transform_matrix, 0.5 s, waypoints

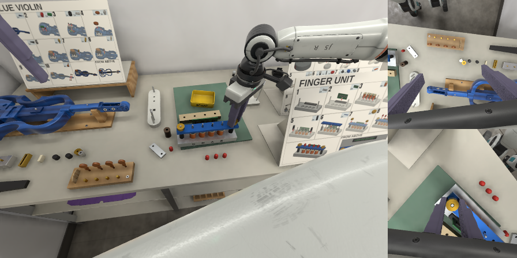R 404 -290 103, 0 0 -100, -39 92 0, 27. L 483 219 346, 0 0 -100, 0 100 0, 128. Base. Head -22 53. Camera 139 -28 509, 56 -22 -80, -37 -93 0
right matrix: -0.922 -0.387 0.000 0.404 -0.387 0.922 0.001 -0.290 0.000 0.001 -1.000 0.103; gripper: 0.027
left matrix: -1.000 -0.001 0.000 0.483 -0.001 1.000 0.000 0.219 0.000 0.000 -1.000 0.346; gripper: 0.128
base: 0.000 0.000 0.000
head: -0.382 0.925

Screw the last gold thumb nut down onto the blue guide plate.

right matrix: -0.784 0.621 0.001 0.404 0.621 0.784 0.001 -0.289 0.000 0.001 -1.000 0.103; gripper: 0.022
